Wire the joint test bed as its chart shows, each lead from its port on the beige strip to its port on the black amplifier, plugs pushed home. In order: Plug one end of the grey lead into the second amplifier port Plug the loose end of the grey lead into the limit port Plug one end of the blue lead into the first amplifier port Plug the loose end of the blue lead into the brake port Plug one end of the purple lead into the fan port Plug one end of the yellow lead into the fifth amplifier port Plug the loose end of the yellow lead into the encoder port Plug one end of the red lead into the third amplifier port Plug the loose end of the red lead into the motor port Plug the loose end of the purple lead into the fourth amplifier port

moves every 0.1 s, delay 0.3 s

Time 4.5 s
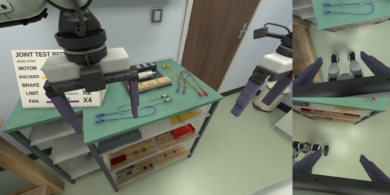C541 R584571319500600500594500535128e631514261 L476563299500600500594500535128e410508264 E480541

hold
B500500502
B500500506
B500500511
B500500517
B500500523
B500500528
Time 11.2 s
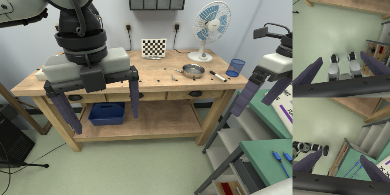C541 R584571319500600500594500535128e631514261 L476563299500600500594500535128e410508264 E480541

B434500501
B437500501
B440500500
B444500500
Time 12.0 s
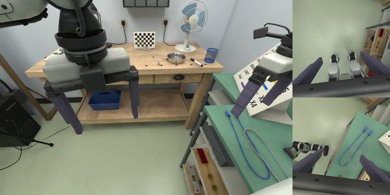C541 R584571319500600500594500535128e630514261 L476563299500600500594500535128e410508265 E480541

B470500501
B476500500
B482500500
B489500500
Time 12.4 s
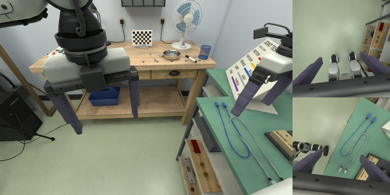C541 R584571319500600500594500535128e631514261 L476563299500600500594500535128e410508265 E480541

hold
B500500494
B500500484
B499500472
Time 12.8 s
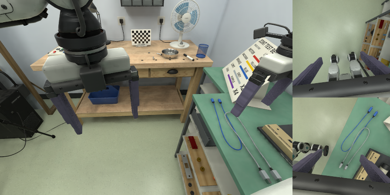C541 R584571319500600500594500535128e630514261 L476563299500600500594500535128e410508265 E480541

R502500499 B499500460
L501500500 B500500450
B500500442
R500500499 B500500435
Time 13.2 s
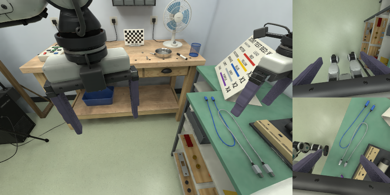C541 R585571319500600500594500535128e631514261 L476563299500600500594500535128e410508264 E480541

B500500429
R501500499 B500500426
B500500425
B500500427
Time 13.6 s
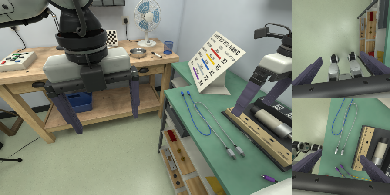C541 R585571319500600500594500535128e631514260 L476563299500600500594500535128e411508265 E480541

B500500430
B500500435
B500500441
B500500450
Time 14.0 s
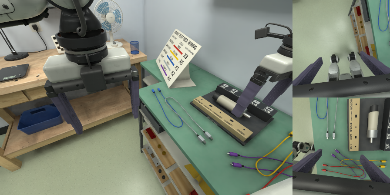C541 R585571319500600500594500535128e631514260 L476563299500600500594500535128e411508264 E480541

R499500500 B500500460
B500500471
R499500501 B500500483
R499500501 L499500500
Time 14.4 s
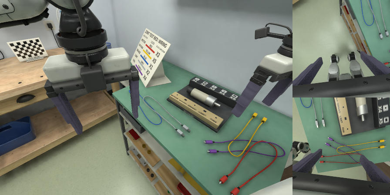C541 R585571319500600500594500535128e631514260 L476563299500600500594500535128e411508265 E480541

hold
hold
hold
hold
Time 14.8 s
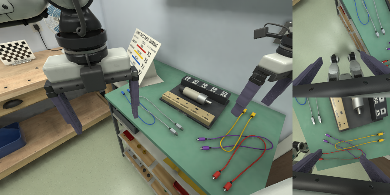C541 R584571319500600500594500535128e631514260 L476563299500600500594500535128e411508264 E480541

E496501
E477504
E450508
E430511
E429511
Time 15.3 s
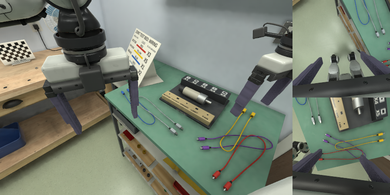C541 R582571321500600500593500538128e630514264 L474563298500600500593500538128e409507262 E478541

E450508
hold
hold
hold
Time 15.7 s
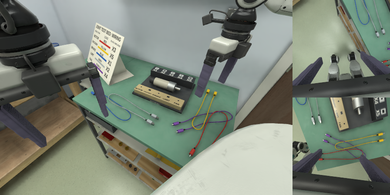C544 R552570341500600500578500562128e614513300 L455562289500600500579500562128e403506236 E462544

hold
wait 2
R494505498498500502460
R486510497495499505460
R476514496491498510460
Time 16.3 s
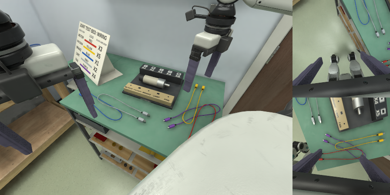C544 R549569343500600500576500565128e612513304 L453562287500600500576500565128e403506233 E460544

R469516496487497514500
R468516497487497512500
R469514499490497508460
R471512501493497505460e475565530
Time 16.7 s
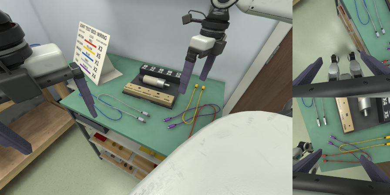C544 R542573342492599492575511565128e611517307 L453562287500600500576500565128e403506233 E460544

R473511502495497503460e470555525
R467513503495495500500e459541527
R459516505495494497500e450529529
R456517507496493493500e444514529
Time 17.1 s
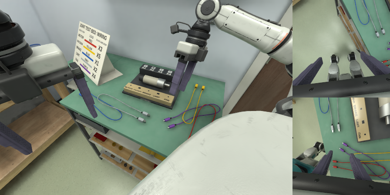C544 R527580341479594474568534565038e599545322 L453562287500600500576500565128e403506232 E460544

R457517507497491490500e441503526
R460517507499491487500e441488523
R465517508500490484500e440476519
R470517509500489482500e437472513
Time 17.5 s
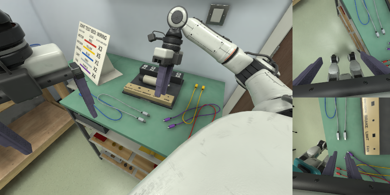C544 R510587343489593465564534569028e574553335 L453562287500600500576500565128e403506232 E460544

R474518509501489480500e432468506
R480519508502489479500e430471498
R486519507503490479500e432479490
R492518505503492485500e451491488
